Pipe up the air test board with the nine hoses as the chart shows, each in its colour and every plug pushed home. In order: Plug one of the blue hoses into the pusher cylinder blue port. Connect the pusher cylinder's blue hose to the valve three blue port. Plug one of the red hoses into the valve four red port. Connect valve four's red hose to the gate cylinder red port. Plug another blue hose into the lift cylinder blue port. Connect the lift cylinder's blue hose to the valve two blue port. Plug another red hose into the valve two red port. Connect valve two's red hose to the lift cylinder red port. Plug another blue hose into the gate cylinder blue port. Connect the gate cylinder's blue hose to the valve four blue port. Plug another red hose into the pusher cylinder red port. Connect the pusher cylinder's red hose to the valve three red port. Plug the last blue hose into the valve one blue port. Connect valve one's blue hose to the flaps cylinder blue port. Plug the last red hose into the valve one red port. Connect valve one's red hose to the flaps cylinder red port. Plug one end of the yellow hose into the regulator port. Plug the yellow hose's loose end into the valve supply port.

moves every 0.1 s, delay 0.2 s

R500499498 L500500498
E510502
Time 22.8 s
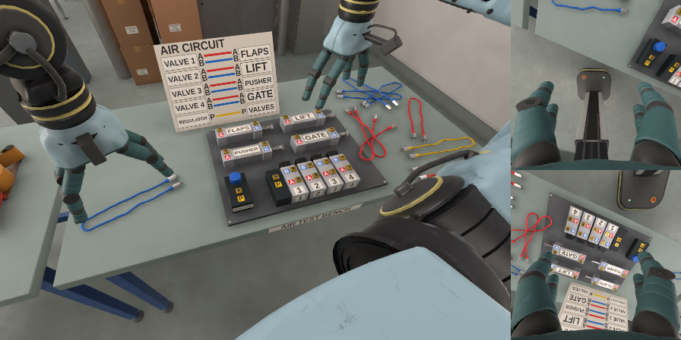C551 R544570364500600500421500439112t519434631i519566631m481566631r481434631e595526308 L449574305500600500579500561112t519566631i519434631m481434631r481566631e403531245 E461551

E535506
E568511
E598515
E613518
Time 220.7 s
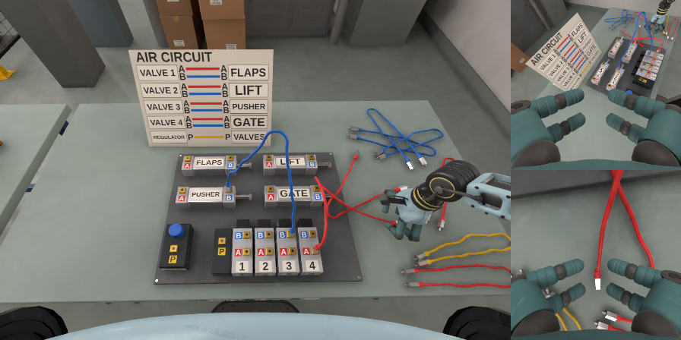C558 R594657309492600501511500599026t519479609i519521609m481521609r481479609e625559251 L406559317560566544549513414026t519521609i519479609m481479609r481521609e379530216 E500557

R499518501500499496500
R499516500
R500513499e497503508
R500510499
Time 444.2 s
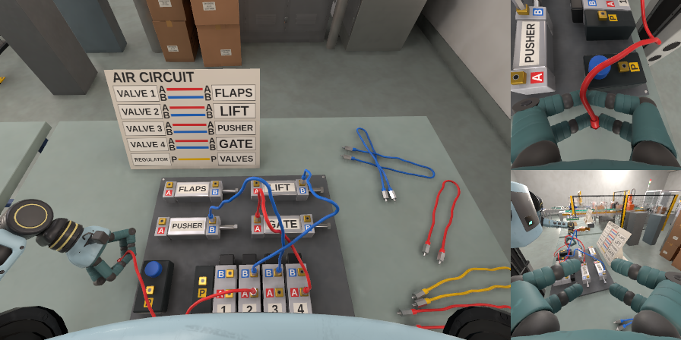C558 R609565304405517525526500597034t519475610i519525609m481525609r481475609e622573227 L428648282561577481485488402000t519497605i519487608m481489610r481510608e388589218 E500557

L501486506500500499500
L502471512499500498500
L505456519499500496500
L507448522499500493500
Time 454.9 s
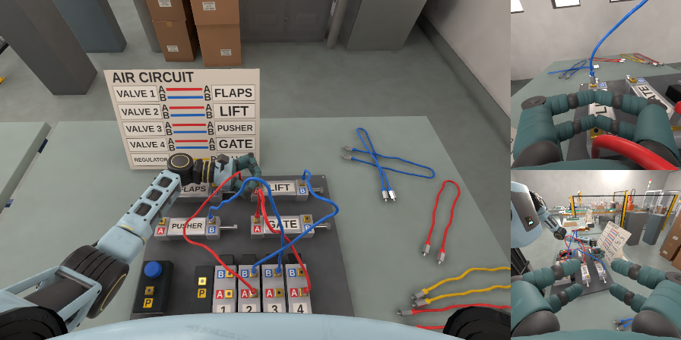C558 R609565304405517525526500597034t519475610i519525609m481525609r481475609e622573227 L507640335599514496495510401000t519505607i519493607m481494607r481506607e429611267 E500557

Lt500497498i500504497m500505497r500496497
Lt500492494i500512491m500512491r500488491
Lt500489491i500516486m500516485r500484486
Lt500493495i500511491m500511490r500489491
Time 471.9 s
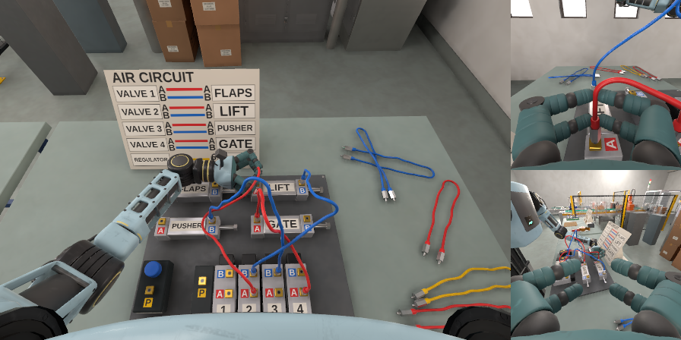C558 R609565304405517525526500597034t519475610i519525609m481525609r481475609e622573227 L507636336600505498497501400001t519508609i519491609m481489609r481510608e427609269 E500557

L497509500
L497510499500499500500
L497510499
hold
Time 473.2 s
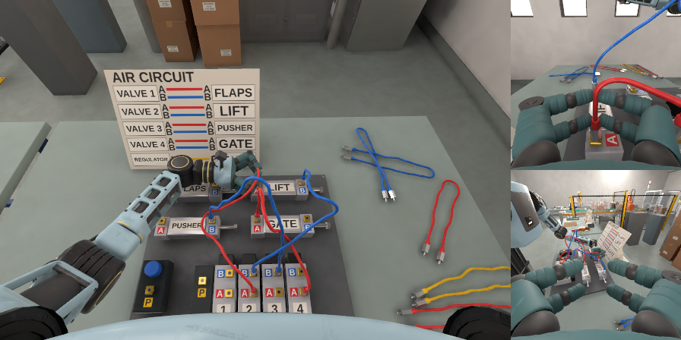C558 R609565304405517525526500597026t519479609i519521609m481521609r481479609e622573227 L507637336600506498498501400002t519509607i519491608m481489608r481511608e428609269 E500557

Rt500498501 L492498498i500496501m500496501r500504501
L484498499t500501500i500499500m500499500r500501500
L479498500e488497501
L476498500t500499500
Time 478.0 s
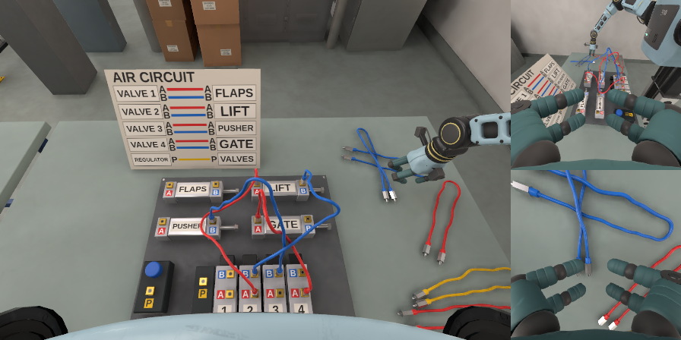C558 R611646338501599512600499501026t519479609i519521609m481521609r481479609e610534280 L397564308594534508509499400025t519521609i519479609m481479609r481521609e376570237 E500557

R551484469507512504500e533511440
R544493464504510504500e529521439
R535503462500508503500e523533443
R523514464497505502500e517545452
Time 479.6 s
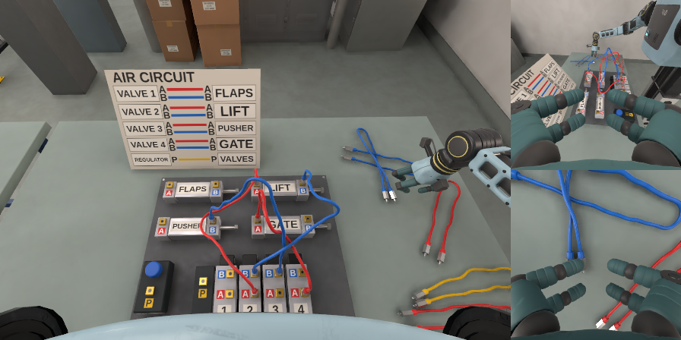C558 R611652334497599510600503501026t519479609i519521609m481521609r481479609e617581254 L397564308594534508509499400025t519521609i519479609m481479609r481521609e376570237 E500557

hold
R499500500501500500500
hold
hold
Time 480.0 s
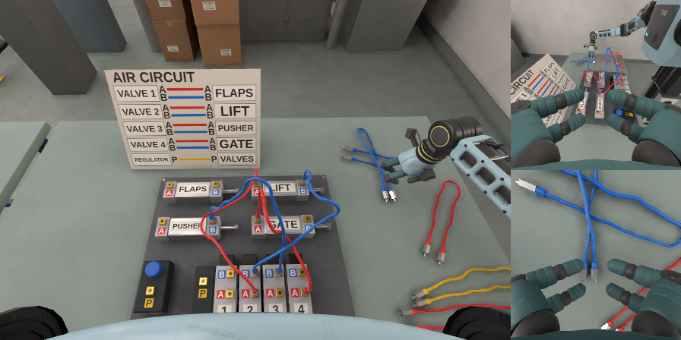C558 R606650339500599511600500505026t519479609i519521609m481521609r481479609e615583258 L397564308594534508509499400025t519521609i519479609m481479609r481521609e376570237 E500557

R503509500
R505518501499500500500
R506526502498500501500
R506527503498500500500
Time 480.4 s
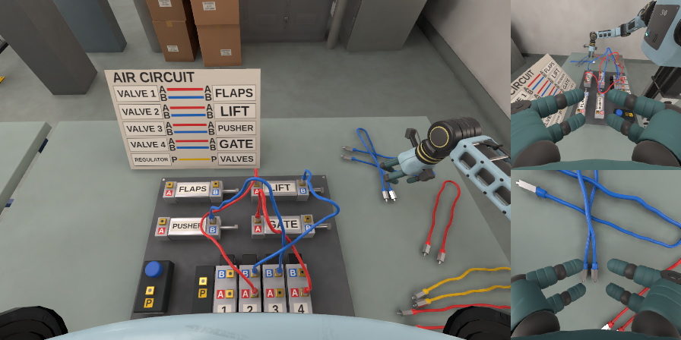C558 R606651340500599511600500505026t519479609i519521609m481521609r481479609e615583258 L397564308594534508509499400025t519521609i519479609m481479609r481521609e376570238 E500557

R505524502
R502519501
R501514500500500500500
R500510500
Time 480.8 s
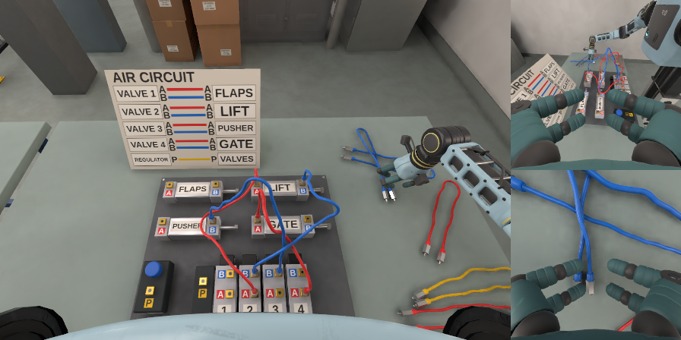C558 R607660341499600509600500505026t519479609i519521609m481521609r481479609e611587261 L397564308594534508509499400025t519521609i519479609m481479609r481521609e375570237 E500557

R499508500
R496506499
R494505499
R493505499
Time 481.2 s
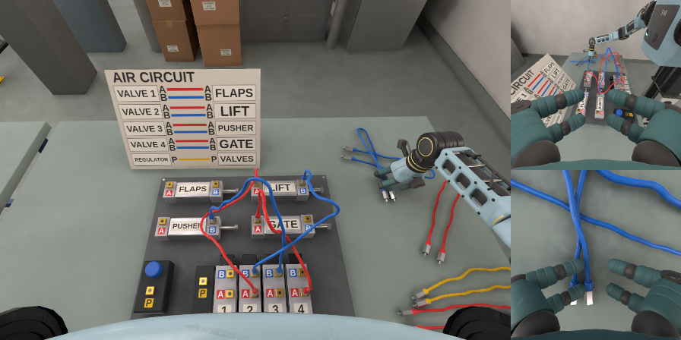C558 R607664341499600509600501505026t519479609i519521609m481521609r481479609e609589262 L397564308594534508509499400025t519521609i519479609m481479609r481521609e376570237 E500557

R492505499
R493504499r500497502
R496504499r500496504
R500504499r500495505
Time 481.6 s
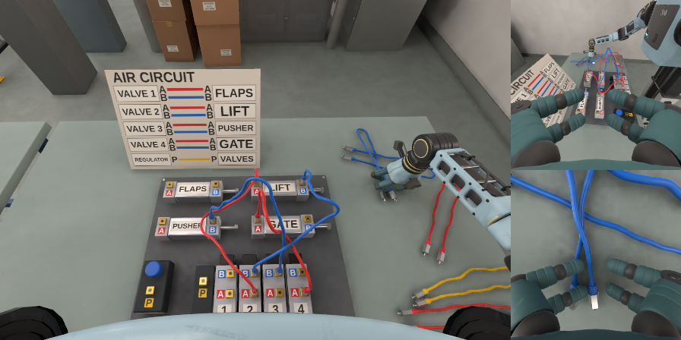C558 R605665341499600509600500505026t519479609i519521609m481521609r481482606e608589263 L397564308594534508509499400025t519521609i519479609m481479609r481521609e376570238 E500557

R501505499r500494505
R501506499r500493505
Rr500492506
Rt500500501
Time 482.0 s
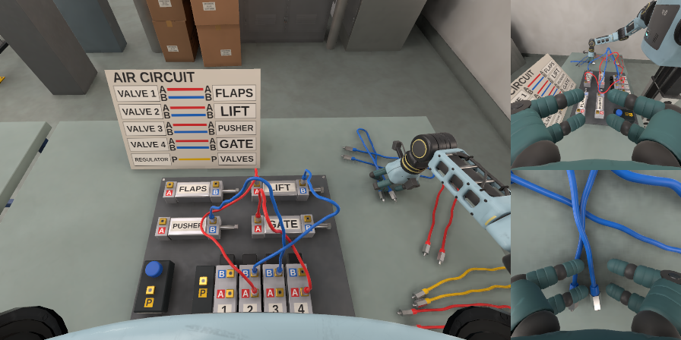C558 R605665342499600509600501505026t519479609i519521609m481521609r481482606e608590263 L397564308594534508509499400025t519521609i519479609m481479609r481521609e376570238 E500557

Rr500491506
Rr500490507
Rr500489507
Rr500489508
Rt500505500i500495500m500495500r500501504
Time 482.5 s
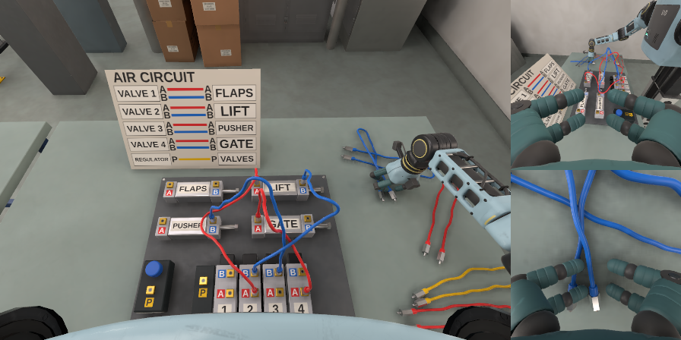C558 R605666342498600508600501505026t519479609i519521609m481521609r481482607e608590264 L397564308594534508509499400025t519521609i519479609m481479609r481521609e376570238 E500557

R499506499r500502503
Rt500505500i500495500m500495500r500503502
Rt500505500i500495500m500495500r500503502
Rt500505500i500495500m500495500r500503502
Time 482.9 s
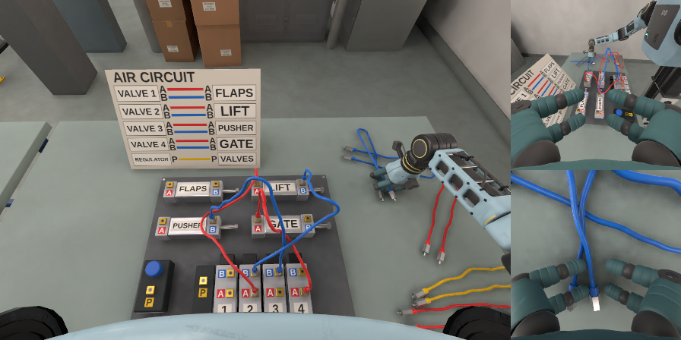C558 R605666342498600508600501506019t519482609i519518609m481518609r481485607e608590264 L397564308594534508509499400025t519521609i519479609m481479609r481521609e376570238 E500557

Rt500503500i500495500m500495500r500502503
Rt500499500i500495500m500501500r500497503
R501505498i500495500m500501500
R501505498i500495500
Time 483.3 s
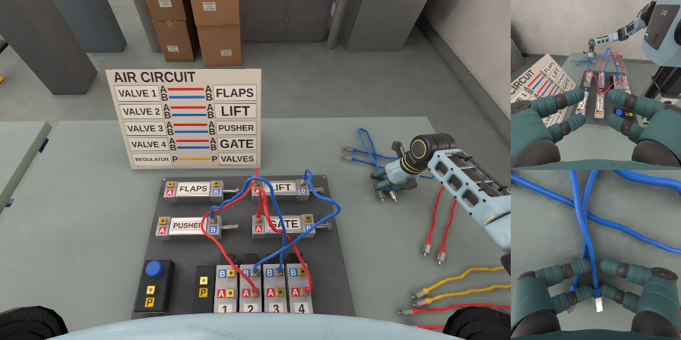C558 R605666342499600509600501505009t519487609i519512609m481513609r481489607e608590264 L397564308594534508509499400025t519521609i519479609m481479609r481521609e376570238 E500557

Ri500495500
Ri500495500
Ri500495500
Ri500495500
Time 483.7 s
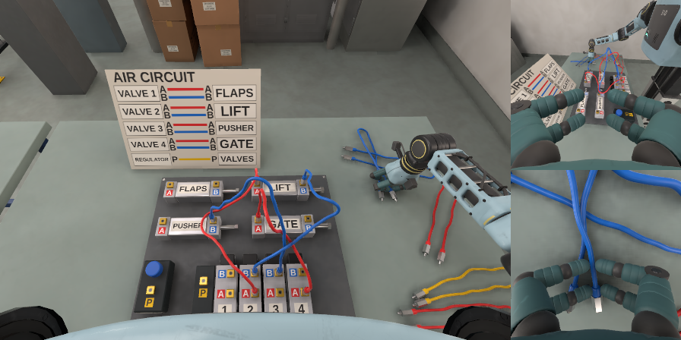C558 R605666342499600509600501505005t519485609i519507609m481513608r481488606e608590263 L397564308594534508509499400025t519521609i519479609m481479609r481521609e376570238 E500557

Rt500504498i500495496m500495498r500503500
Rt500508495i500491491m500490494r500508496
Rt500510493i500488487m500487490r500512493
Rm500488491
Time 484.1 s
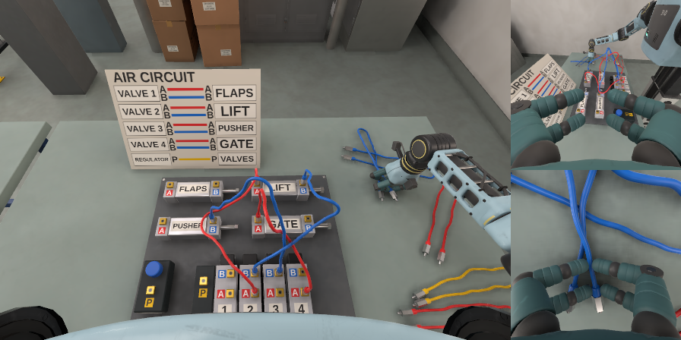C558 R605666342499600509600501505003t519485609i519503610m481513608r481488606e608590263 L397564308594534508509499400025t519521609i519479609m481479609r481521609e376570238 E500557

hold
Ri500488489r500509495
hold
hold
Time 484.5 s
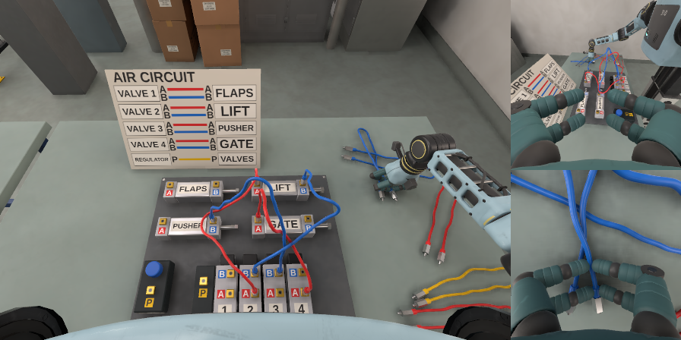C558 R605666342499600509600501505002t519486608i519503609m481511607r481490605e608590263 L397564308594534508509499400025t519521609i519479609m481479609r481521609e376570238 E500557

R501498498
R502491499
R503482500
R503477500t500509495i500489491m500492495r500508496
R503481499t500507496i500491492m500494496r500506496
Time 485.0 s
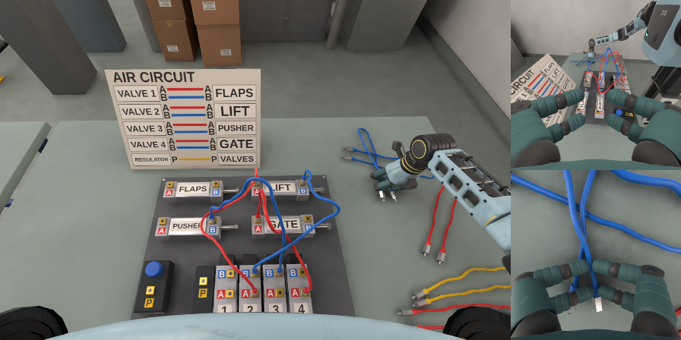C558 R605665341499600508600500505002t519486608i519503609m481509606r481491606e608590263 L397564308594534508509499400025t519521609i519479609m481479609r481521609e376570237 E500557

R501490499t500505498i500494496m500498499r500503499
hold
Rm500497498
Ri500493495
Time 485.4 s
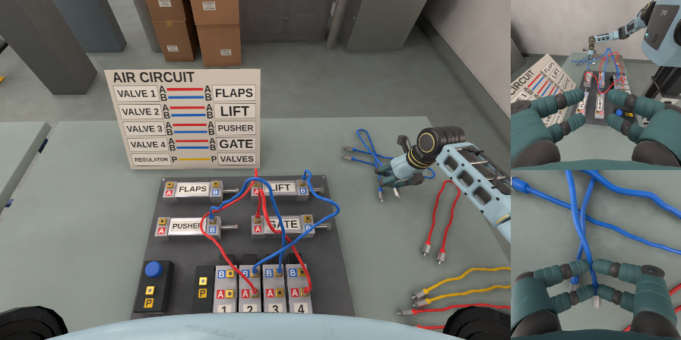C558 R606659341499600509600500505002t519486609i519504609m481509607r481490607e610588262 L397564308594534508509499400025t519521609i519479609m481479609r481521609e376570238 E500557

hold
R504501499500498500500
R510504499500493500500
R516507498500489500500
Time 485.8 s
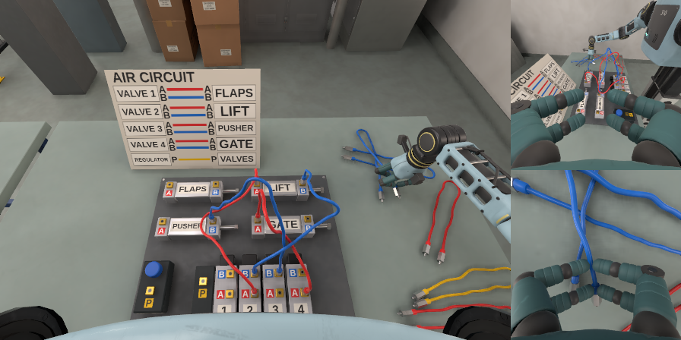C558 R606659341499600509600500505002t519486609i519504610m481509607r481490607e610588262 L397564308594534508509499400025t519521609i519479609m481479609r481521609e375570237 E500557

R518508498500487500500
R516510498500489500500
R510512499
R504512499
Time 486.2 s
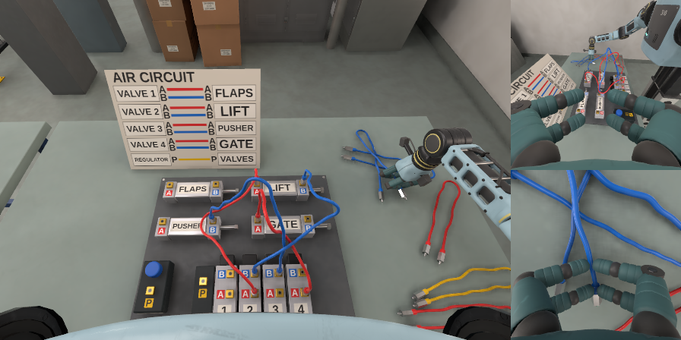C558 R610661341498600508598500518002t519486609i519504610m481509607r481490607e610587262 L397564308594534508509499400025t519521609i519479609m481479609r481521609e375570237 E500557

hold
hold
R500500499501500499500
hold
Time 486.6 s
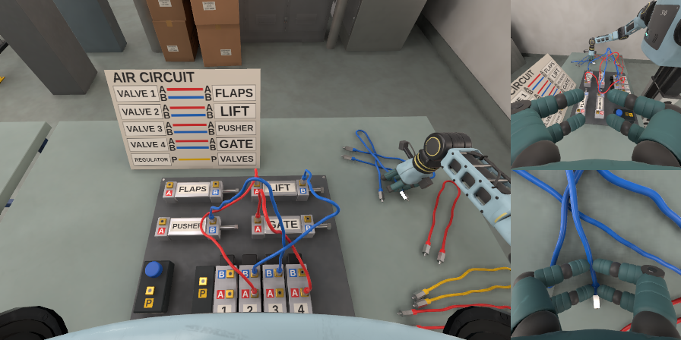C558 R612665341498600508598500521003t519486609i519504610m481509607r481490607e609588263 L397564308594534508509499400025t519521609i519479609m481479609r481521609e376570237 E500557

hold
hold
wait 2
R501501500
hold
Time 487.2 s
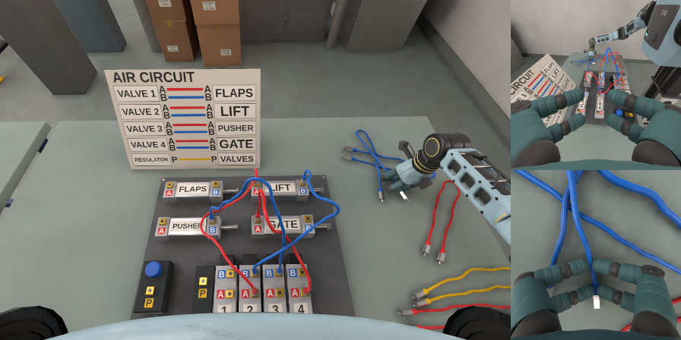C558 R612665341499600509598499521002t519486609i519504610m481509607r481490607e609588263 L397564308594534508509499400025t519521609i519479609m481479609r481521609e376570237 E500557

hold
hold
R500500500500500501500
Rt500502498i500499497m500501500r500500499
Rt500497499i500509499m500507501r500494501
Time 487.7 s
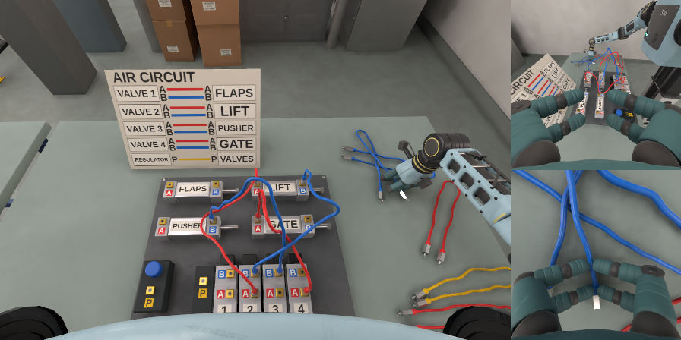C558 R612665341499600509598499521002t519486609i519504610m481509607r481490607e609588263 L397564308594534508509499400025t519521609i519479609m481479609r481521609e376570238 E500557

Rt500494500i500516499m500511502r500489502
R501502499t500493501i500516500m500511503r500489503
R501503499t500496501i500510501r500493502
R500504499i500504500m500503501
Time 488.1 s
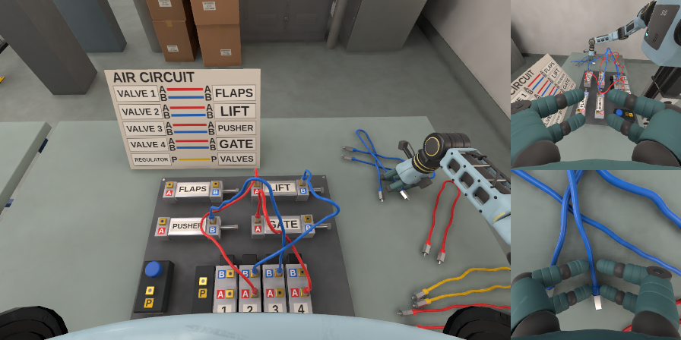C558 R612665342498600508598500521013t519483608i519511609m481514608r481486607e609588263 L397564308594534508509499400025t519521609i519479609m481479609r481521609e375570237 E500557

R500504499r500499500
hold
Rm500502501
hold
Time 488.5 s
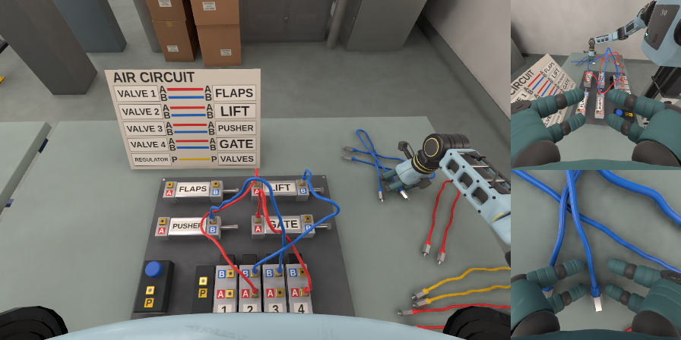C558 R612666342498600509598500521026t519479609i519521609m481520608r481480608e608589264 L397564308594534508509499400025t519521609i519479609m481479609r481521609e376570238 E500557

Rr500498502
Rm500502502
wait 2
R499504499500493501500t500505500i500495500m500497502r500503502
R498504499501487501500m500496501r500504501
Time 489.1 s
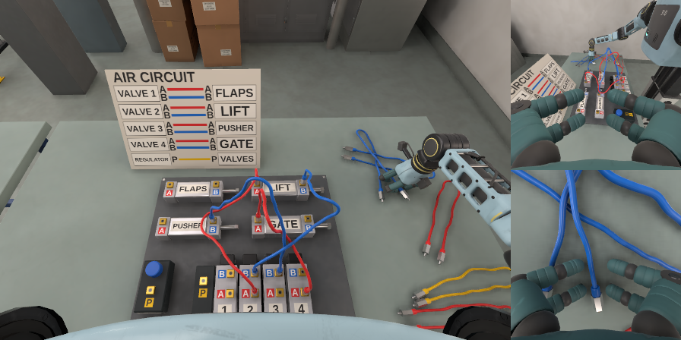C558 R612666342498600508598500521026t519479609i519521609m481520608r481480608e608589264 L397564308594534508509499400025t519521609i519479609m481479609r481521609e376570238 E500557

R499505499501487500500t500505500i500495500m500496501
Rt500505500i500495500m500496501r500504501
Rt500505500i500495500m500496501r500504501
R500504499t500505500i500495500
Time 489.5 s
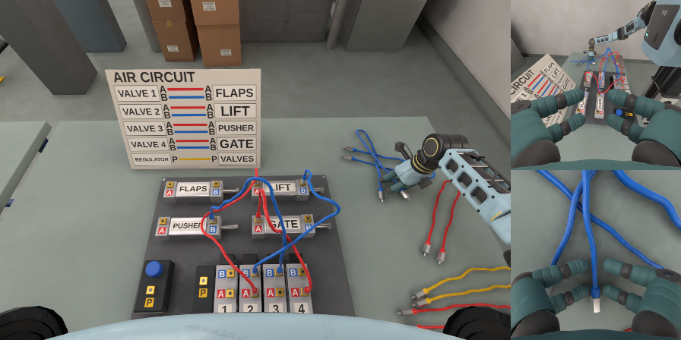C558 R612666342497600508595500533016t519485609i519516609m481516608r481484608e608589265 L397564308594534508509499400025t519521609i519479609m481479609r481521609e376570238 E500557

Rt500505500i500495500m500497502r500503502
R500504498500500501500t500505500i500495500m500502502r500498502
Rt500505500i500495500
Rt500502499i500499499m500501501r500499501
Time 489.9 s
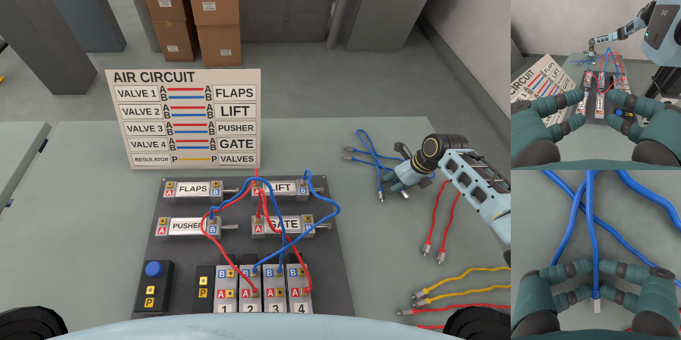C558 R612666342497600508594500534004t519490610i519511609m481512607r481488607e608589264 L397564308594534508509499400025t519521609i519479609m481479609r481521609e376570238 E500557

Rt500504496i500493495m500495498r500505498
Rt500508493i500488491m500490495r500510495
Rt500510491i500485488m500487492r500513492
hold
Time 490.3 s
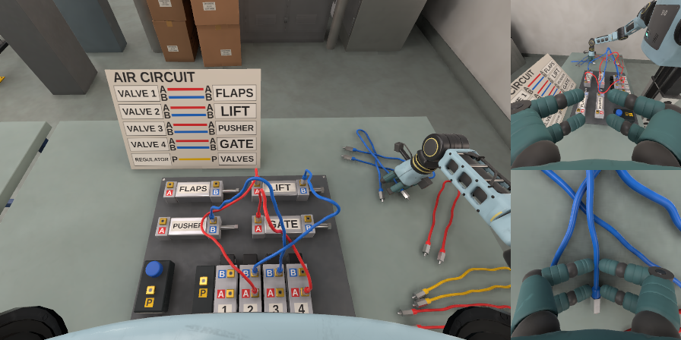C558 R612666342497600508594500534003t519491610i519510609m481512607r481488607e608589264 L397564308594534508509499400025t519521609i519479609m481479609r481521609e376570238 E500557

hold
hold
hold
R501498499
R501492500
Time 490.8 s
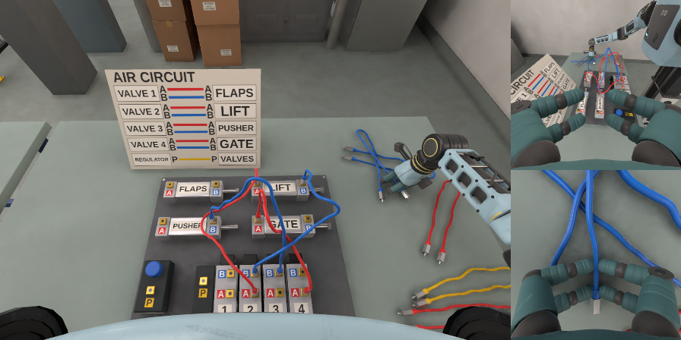C558 R612667342497600508594500534003t519491609i519510609m481511606r481489606e608589264 L397564308594534508509499400025t519521609i519479609m481479609r481521609e376570238 E500557

R500483501
R499477501
R499481500
R499489500
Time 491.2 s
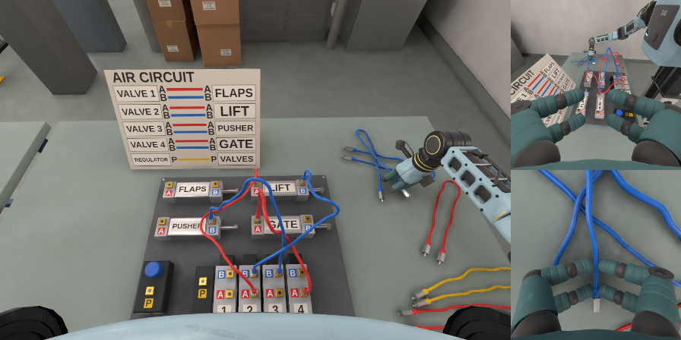C558 R611663342497600508594501534003t519491609i519510609m481511607r481489607e609588263 L397564308594534508509499400025t519521609i519479609m481479609r481521609e375570237 E500557

hold
hold
hold
hold
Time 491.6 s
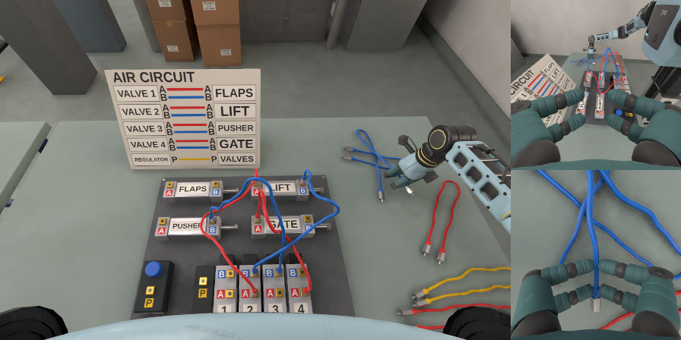C558 R611659342496600508594501534003t519491609i519510609m481511607r481489607e610586263 L397564308594534508509499400025t519521609i519479609m481479609r481521609e376570237 E500557

R500483501502500502500e507492498
R500465504504500503500
R499446507507500505500
R498437508508500505500
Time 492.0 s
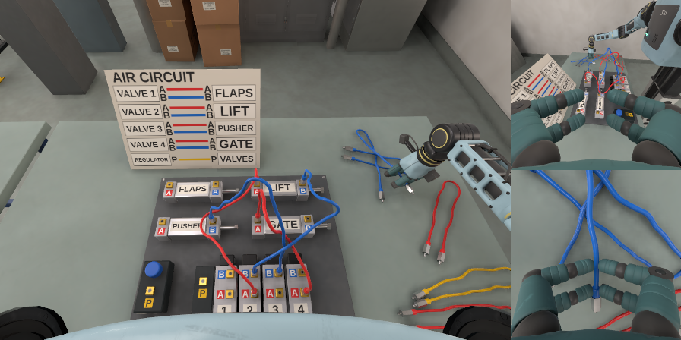C558 R611657343496599509594501534003t519491609i519510609m481511607r481489607e611586263 L397564308594534508509499400025t519521609i519479609m481479609r481521609e375570237 E500557

R498432509509500506500
R497431509509500506500
R497430509510500506500
R497430509511500505500
